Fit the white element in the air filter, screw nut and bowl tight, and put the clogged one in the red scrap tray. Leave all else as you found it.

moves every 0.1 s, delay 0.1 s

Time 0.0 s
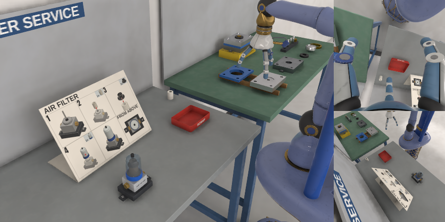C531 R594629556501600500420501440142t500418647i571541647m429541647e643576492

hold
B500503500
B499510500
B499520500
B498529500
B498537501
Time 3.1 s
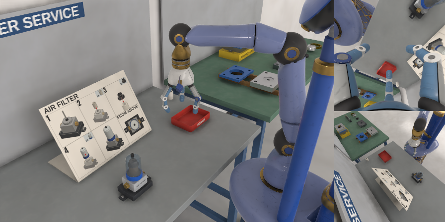C531 R507635485502600500422501563085t500445647i542524647m458524647e588578473

R449512459499536502500t500508500i496498500m504498500
R449515459499536502500t500509500
R449519460500536501500t500503499i493496498m507496498
R454520463500536501500t500514497i479488494m521488494
R458521468500535501500t500501500i499499500m501499500
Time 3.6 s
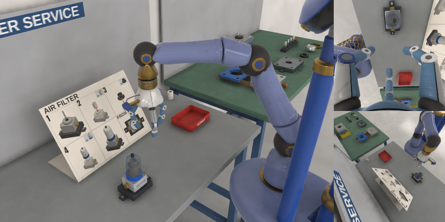C531 R480642464501600500477500597067t500455647i535520646m465520646e563586473

R467522476500529502500t500501500i505503501m495503501
R476523482500522501500t500496501
R487518489499512501500
R494513495
R499507499500501501500
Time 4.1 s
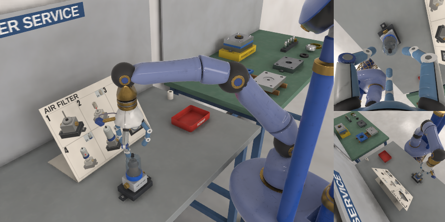C531 R467653454501600499516501599067t500458646i536520646m465520646e547597467

R500504500
hold
hold
hold
R501510501500521500500t500502500i498499500m502499500
R502521501500542500500t500508499i490494498m510494498
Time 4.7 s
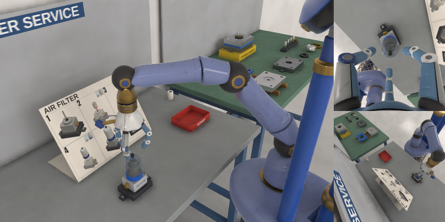C531 R467654454500600499517501599067t500458646i536521646m464520646e548597467

R502529501500551500500t500502500i497499500m503499500
R501531500500552501500i501501501m499501501
R500528500500552501500
R500522500500548500500t500502501i498499501m502499501
R500516500500531500500t500504500i496497500m504497500
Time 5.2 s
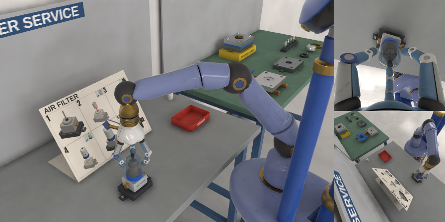C531 R467668455499600500585501552062t500461646i533519647m467520647e548597463

R500511501t500505500i495497500m505497500
Rt500505500i495497500m505497500
Rt500505500i499500500m505497500
R500500500t500501500i499499500m501499500
R500501500500500500500t500507497i489494496m510494496
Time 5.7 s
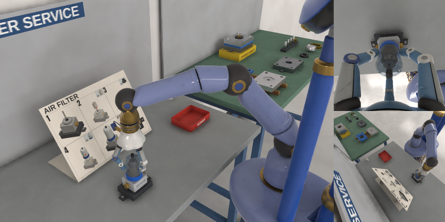C531 R467673455499600500596501527052t500466647i530517647m472516647e548597462

Rt500515495i479488492m519489492
Rt500520492i473484487m525485487
Ri474485488m525486488
Rt500519493i475485488
R500499500500496500500
R500499500500476500500
R500499500500455500500
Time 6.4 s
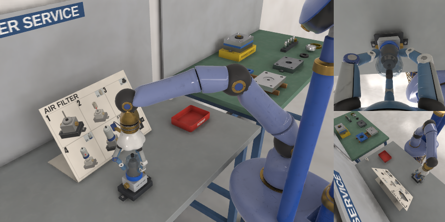C531 R467673455499600500596501529048t500468646i528516646m473515646e548597462

R500499500500443500500m527490488
R501498500500439500500i479482489
R501498500500439500500
R500499500500440500500
R500499500500440500500i476485488
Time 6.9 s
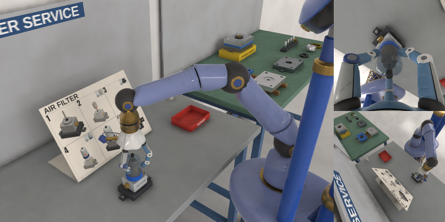C531 R467673455500600500532500595048t500468646i528516646m473516646e547597467

R500499500500441500500
R500499500500440500500
R500499500500440500500
R500499500500441499500
R500499500500441499500
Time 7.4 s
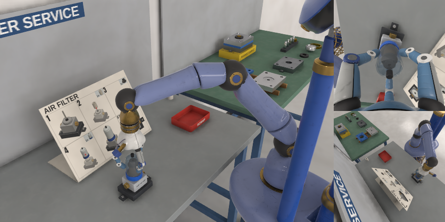C531 R468673455500600500432500573048t500468646i528516646m473516646e547598472

R500499500500441500500
R500499500500440500500
R500499500500440500500
R500499500500441500500
R500499500500441500500
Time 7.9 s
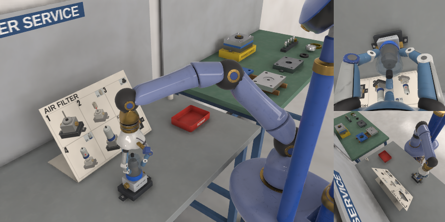C531 R468673455500600500403500474048t500468646i528516646m473516646e546600477

R500499500500441499500e495507513
R500499500500441500500i475486488
R500499500500440500500
R500499500501440500500
R500499500500441500500
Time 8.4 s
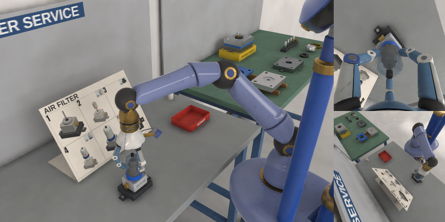C531 R468673455500600500477500403048t500468646i528516646m473516646e544603483

R500499500500441500500
R500500500500440500500
R501500500500441500500e496509512
R501500500500441500500
R500499500500440500500
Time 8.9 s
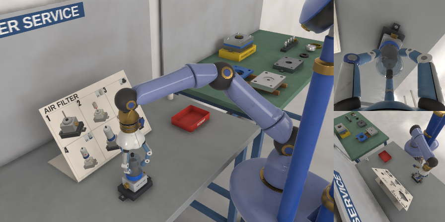C531 R467673455500600501574501433048t500468646i528516646m473516646e542607488

R500499500500440500500
R500499500500440500500
R501499500500445500500t500514495i480489492m520490492
R501499501500465500500t500505499i493496498m507497498e497508508
R500500500500486500500t500499500i501500500m499500500
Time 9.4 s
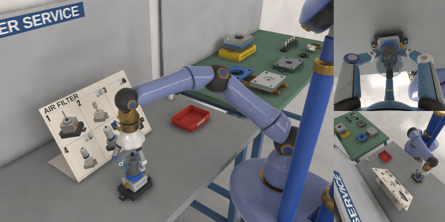C531 R467672455500600500595500532048t500468646i528516646m473516646e540611493

R500500500t500499500i501501500m499501500
Rt500498500i502501500m499501500
Rt500498500i502501500m499501500
Rt500497500i503501500m498502500
Ri502501500
R500499500500503500500m497502500
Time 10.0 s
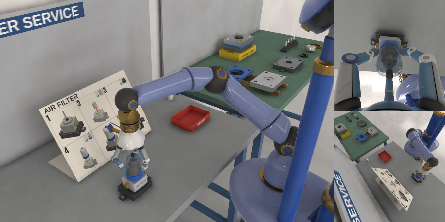C531 R467672455499600500590500544057t500464646i532518647m469518647e539612494

R500499500500523500500
R501499500500545500500t500499500
R501499500500557501500
R500499500500559501500
R500499501500560500500
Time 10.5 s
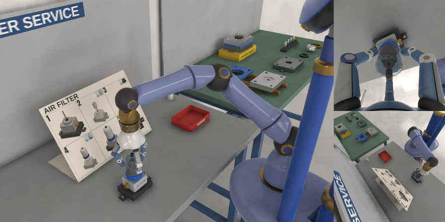C531 R467672455499600501598501481060t500462646i533519647m467519647e540609491

R500500500499560500500e503494493
R500500500500559500500
R500499501500559500500
R500499500500559500500
R500500501500559500500
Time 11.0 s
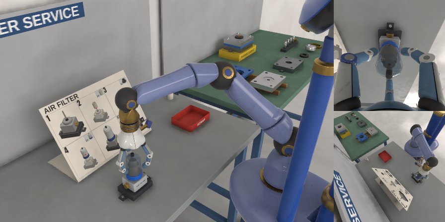C531 R468672456500600501530501405060t500462646i533519647m467519647e543605487

R500500500500559500500
R500499500500559500500
R500499500500559500500
R500500500500559500500
R500500500500560500500
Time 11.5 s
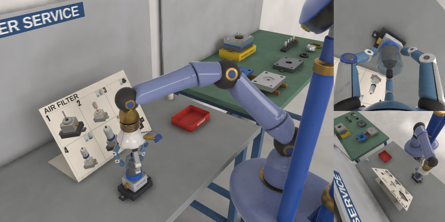C531 R468672456500600501431501428060t500462646i533519647m467519647e545602481

R500500500500559500500e502496493
R500499500500559500500
R500500500500559500500
R500500500500559501500
R500500500500560501500
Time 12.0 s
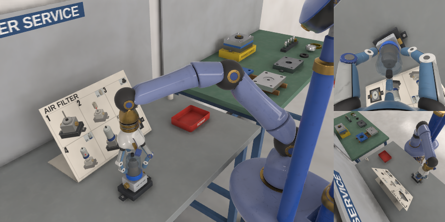C531 R468672455501600500404501526060t500462646i533519647m467519647e545599476

R501499501500560500500
R501500501500559500500
R500500500500559500500
R500500500500559500500
R500499500500559500500
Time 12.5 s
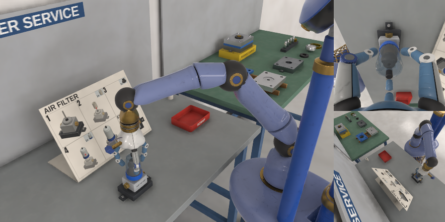C531 R467672455500600499478501597060t500462646i533519647m467519647e547598470

R500499500500559500500
R500499500500559500500
R500500500500559500500
R500500500501559500500
R500500500501555500500t500502500i498499500m502498500
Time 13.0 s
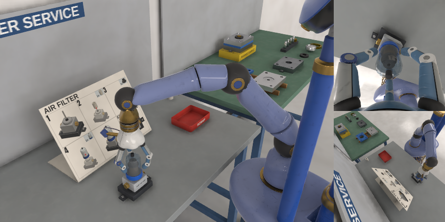C531 R467672455500600499575501566060t500462646i533519647m467519647e547597464

R500499500500535500500t500504500i496498500m504497500
hold
Rt500504500i496498500m504498500
R500500499500500500500t500504500i496497500m501500500
Rt500500501i499499500
Rt500506498i490494496m510494496
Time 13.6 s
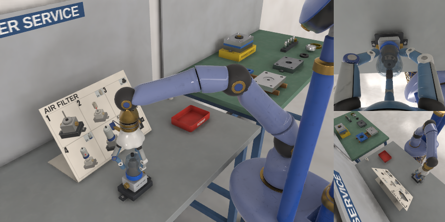C531 R467672455499600500596501530052t500466646i529517647m470518647e548597462

Rt500514495i480489492m520488492
Rt500520493i474485488m525485489
R500500500500496500500t500518493
R500500500500476500500
R500499500500454500500e499501511
R500499500500443500500i476485489
R500500500500441500500
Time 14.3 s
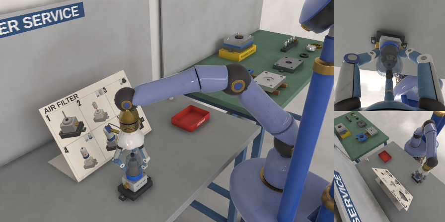C531 R467672455500600500581501559048t500468646i527517646m472516646e547597464

R500500500500441500500
R500499500500441500500
R500499500500441500500
R500499500500440500500
R500499500499441500500
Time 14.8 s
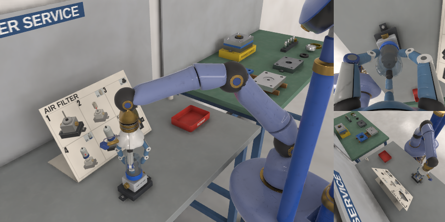C531 R467672455500600500487500599048t500468646i527516646m471515646e547598469

R500499500499441500500i477485489m525488490
R500499500500441500500
R500500499500441500500
R500500499500441500500
R500499500500441500500
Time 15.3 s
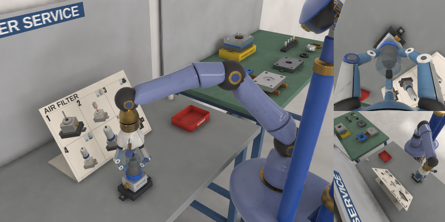C531 R468672455500600500407500536048t500468646i527516646m472515646e546599474

R500500500500441500500e496505514
R500500500500441500500
R500500500500441500500
R500500500500441500500
R500500500500441499500
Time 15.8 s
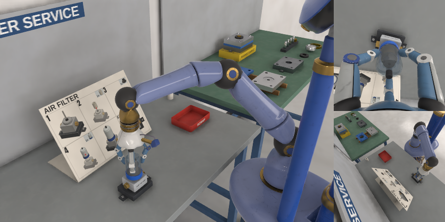C531 R468672455500600501424500435048t500467646i528516646m472515646e545601480

R500500500500441499500
R500500500500441500500
R501500501500440500500
R501500500500441500500
R500500500500440500500e495509512
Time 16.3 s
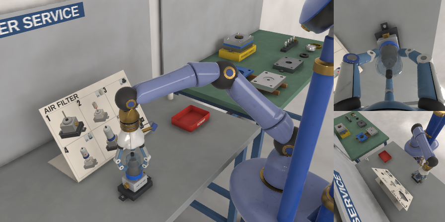C531 R468672456500600501520501402048t500467646i528516646m472516646e543604485

R500500500500441500500
R500500500500441500500
R500499500500440500500
R500499501500441500500
R500498500500441501500
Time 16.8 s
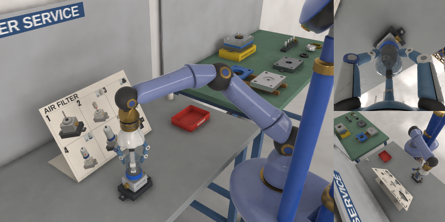C531 R467672456500600500596500472048t500467646i528516646m472515646e541608491

R500497500500445501500e495512510
R500497500500465500500
R500497500500486500500
R501497500
R501496500
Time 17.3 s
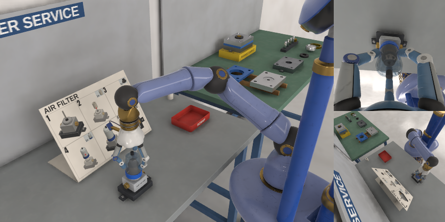C531 R467670455499600499590501544048t500467646i528516646m472516646e539613494

R500496500
R500496500
hold
R500498500
R500499500
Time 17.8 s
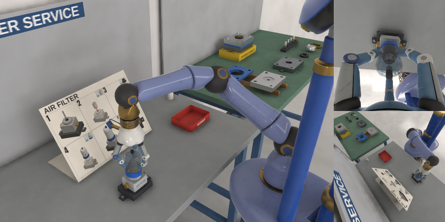C531 R467669455499600499590501544048t500467646i528516646m472516646e539612494

hold
R501498500
R501492500e498502501
R501484500500504500500e497501499
R500473500500523500500m523487490e500495491
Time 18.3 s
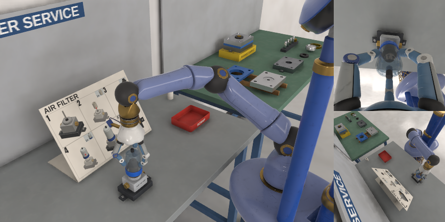C531 R467667455499600500590501543048t500467646i528516646m472516646e539612494

R500464498500543500500e503488482
R502464494500554500500e504486479
R505471489500556500500
R510486478500556499500
R515502467500556500500
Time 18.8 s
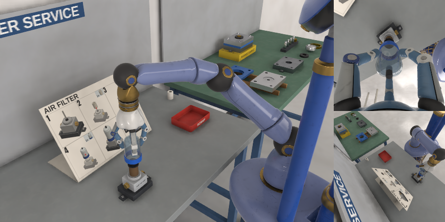C531 R469651452499600500593501464048t500467646i528516646m472515646e541607486

R517520461500556500500
R517533461500556500500
R515542463500556499500
R514546468499557500500e500497488
R511545477499556500500e500499491
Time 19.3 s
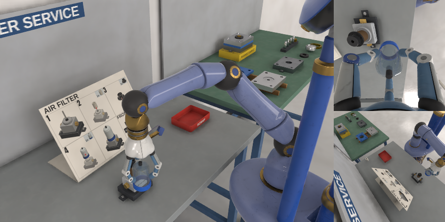C531 R477666433500600502519502402048t500467646i528516646m472516646e544601478

R509543485499552500500e499500491
R506537491500533500500
R504530495500513500500
R501521499
R500514500499500501500t500514495i482488492m517490493
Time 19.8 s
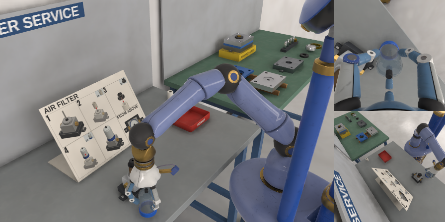C531 R481686426501600501459502409048t500467646i528516646m472516646e543602474

R500507500t500505499i494496498m506497498
Rt500499500i501500500m499500500
Rt500499500i501501500m499501500
Rt500498500i501501500m499501500
Rt500498500i501501500m498501500
Rt500495500i505503500m495503500
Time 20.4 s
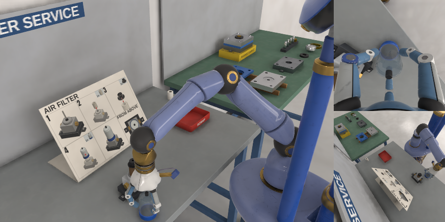C531 R481688426500600501459500409053t500464646i530517646m470517646e542603474

Rt500495500i505503500
Rt500497500
R500497500
R500490500
R501483500500509500500m500501500
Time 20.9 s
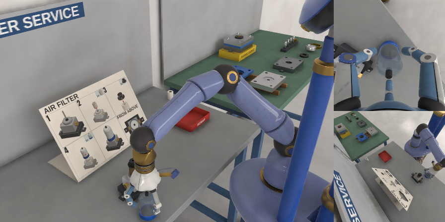C531 R481688426500600501459501409064t500460646i535520646m465519646e542603474

R501475500500532500500
R500470500500551500500t500503500i496498500m504498500
R499468501500560500500t500509500i491495500m508495500
R499468505500562499500t500511500i490494500m510494500
R496469510500562500500t500511500i490495500m509495500
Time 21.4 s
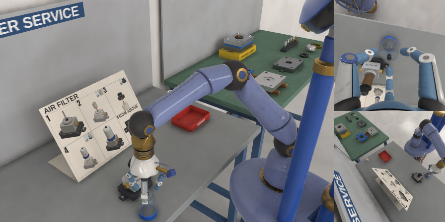C531 R481674426500600500408500460053t500465646i530517647m470517646e548597470

R492470516500562500500t500502500i496498499m503498499
R489474522500561500500t500499500i499500500m501500500e503498499
R487479528500562500500t500500501i499500500
R485484532500562500500t500507499i492496498m508496498
R485488532500561500500t500500501i500499500m500500501
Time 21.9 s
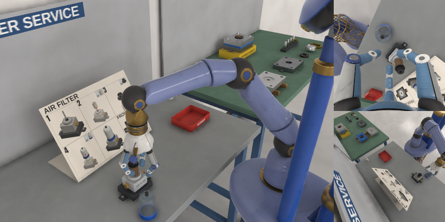C531 R475660437501600499424501565041t500471647i524514646m476514646e551594467

R486494531500561500500t500501500i501500500m499500500
R487501529501562500500t500505498i494496498m505497498
R490507525501562500500t500501500i500500501m500499500
R492512520501562500500t500504499i496498499m505497499
R496515513500561501500t500498501i503502501m498501501
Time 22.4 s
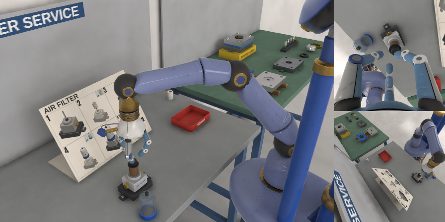C531 R468660452500600499526501597030t500476646i519511646m480511645e549596467

R497517507500561501500i503502501m498501501
R499515503500561500500
R500512501501552500500t500503501i497498501m502499501
R500508500501529500500t500504500i496498500
R500505501t500505500i496497500m504498500
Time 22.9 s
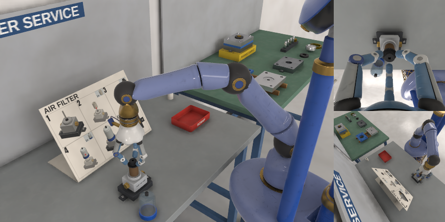C531 R467667455499600500595501530032t500476647i520512647m479512647e548597464

Rt500505500i495497500m505498500
Rt500505500m505498500
Rt500505500i495498500m504498500
Rt500502499i497499499m502498499
R500500500t500507497i490494495m509494495
Rt500513493i484490490m516490490
Rt500515492i481489488m519489488
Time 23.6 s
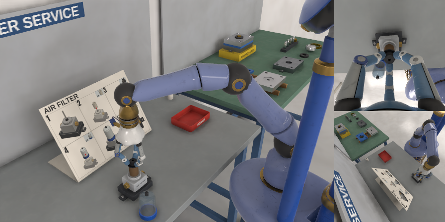C531 R467668455500600500596500528021t500482647i515509647m484509647e548597464

Rm518490489
R500499500500492500500
R500499500500470500500
R500499500500450500500i482488489
R500499500499441500500e499500514
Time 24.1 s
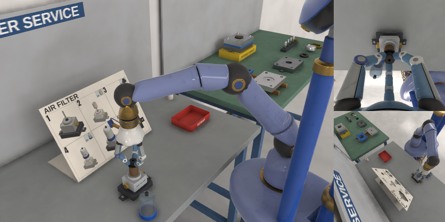C531 R467669455500600500590500545018t500483646i514509646m484508646e548597464

R500499500499441500500m519492490
R500499500500441500500
R500498500500440500500
R500498500500440500500
R500499501499440500500
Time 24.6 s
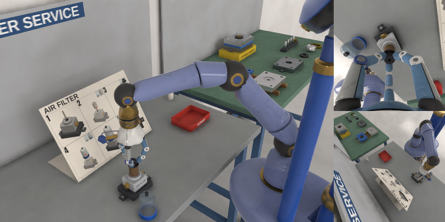C531 R467668455500600500504500600018t500483646i514509646m484508646e547598470

R500498501500441500500
R500498500500441500500
R500499500500440500500i483487489m520493490
R500499500500440500500
R500499501500441500500e497505513
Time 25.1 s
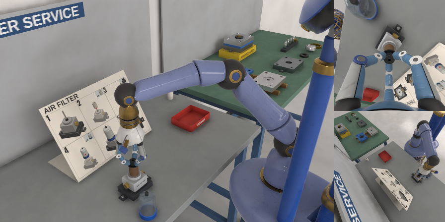C531 R468668455500600500414500551018t500483646i514509646m484508646e546599475

R500499500500440499500
R500499500500440499500
R501499500500440500500
R501499500500441500500
R501499500500440500500
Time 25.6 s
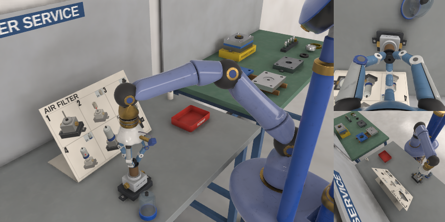C531 R468668455500600500414500449018t500483646i515508646m485509646e545601481

R501499500500441500500
R501499500500441500500
R501499500500441500500e494509512
R501499500500440500500
R501500500501440500500
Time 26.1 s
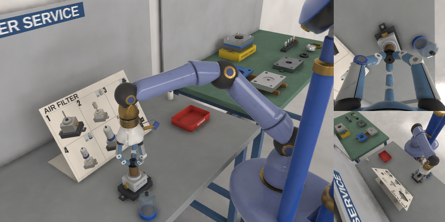C531 R468668456500600500504500400018t500483646i515508646m485509646e543604486

R501500500501441500500
R501500501500440500500
R501499501500440500500
R501499501500441500500e494510509
R501499501500441500500
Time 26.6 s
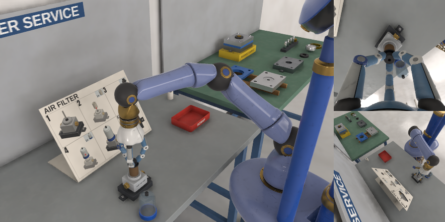C531 R467668455499600500590501457018t500483646i515508646m485509646e541608491

R500499501500441500500
R500499501501449500500t500508496i488493493m512495494
R500499501500471500500t500501499i498499499m502499499
Rt500499500i501500500m499500500
R500499501500499500500t500499500i502500500m499501500
